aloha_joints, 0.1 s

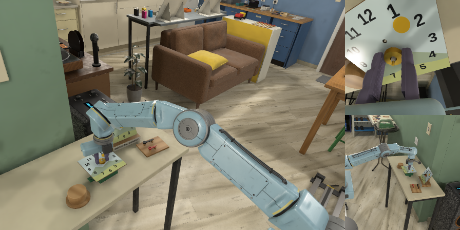R joints -1 67 27 47 -50 83 -168, 749 121 70, 0 0 -100, -25 -97 0, 24. Torso joints 505. Base. Camera 156 480 729, 53 -65 -55, -73 -68 10
[-0.011, 1.177, 0.471, 0.823, -0.880, 1.445, -2.931, 0.33, 0.505, 0.000, 0.000, 0.000]

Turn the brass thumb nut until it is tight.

[-0.027, 1.162, 0.425, 0.842, -0.827, 1.423, -2.610, 0.00, 0.505, 0.000, 0.000, 0.000]
